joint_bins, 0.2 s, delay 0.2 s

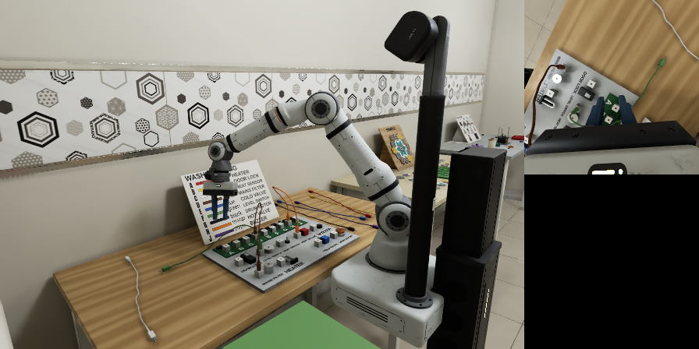R joints -32 29 89 15 64 80, 516 344 996, -14 19 -97, 82 57 0, 26. Torso joints 455. Base. Camera -384 958 1415, 72 -65 -25, -68 -73 -3

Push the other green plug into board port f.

132 140 124 156 118 125 60 128 128 128 128
